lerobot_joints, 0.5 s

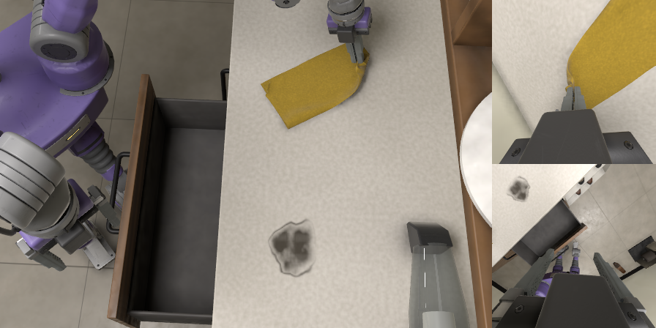R joints -18 10 61 -2 83 19, 426 -38 1196, 0 0 -100, 0 -100 0, 80. L joints 49 24 111 12 67 -110, 387 623 929, 28 17 -94, -80 -50 -33, 2. Torso joints 288. Camera 698 6 1899, -27 26 -93, 67 74 1
{"right_j1.pos": -18.5, "right_j2.pos": 10.1, "right_j3.pos": 60.7, "right_j4.pos": -2.5, "right_j5.pos": 82.7, "right_j6.pos": 18.6, "right_grip.pos": 100, "left_j1.pos": 49.4, "left_j2.pos": 23.6, "left_j3.pos": 110.9, "left_j4.pos": 12.3, "left_j5.pos": 66.8, "left_j6.pos": -109.5, "left_grip.pos": 3, "t1.pos": 287.9}

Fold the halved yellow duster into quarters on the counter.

{"right_j1.pos": -18.4, "right_j2.pos": 10.1, "right_j3.pos": 60.7, "right_j4.pos": -2.5, "right_j5.pos": 82.6, "right_j6.pos": 18.6, "right_grip.pos": 100, "left_j1.pos": 53.1, "left_j2.pos": 2.4, "left_j3.pos": 125.6, "left_j4.pos": 22.1, "left_j5.pos": 49.0, "left_j6.pos": -115.6, "left_grip.pos": 3, "t1.pos": 287.8}
